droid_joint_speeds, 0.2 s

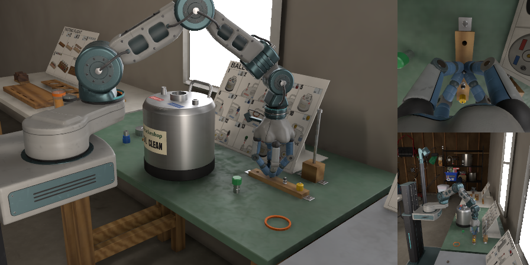R joints -21 55 52 84 0 44 10, 594 -193 39, 0 0 -100, 72 -69 0, 6, tips 0 -12 157, 13 0 157, 0 13 157, -12 0 157. Torso joints 595. Base. Camera -308 -886 554, 63 70 -34, 74 -67 1

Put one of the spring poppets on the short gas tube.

[-0.32, 0.38, -0.62, 0.56, 0.00, -0.36, -0.30, 1.00, 0.000, 0.000, 0.000, 0.000, 0.000, 0.000, 0.000, 0.000, 0.000, 0.000, 0.000, 0.000, 0.000, 0.000, 0.000, 0.00]
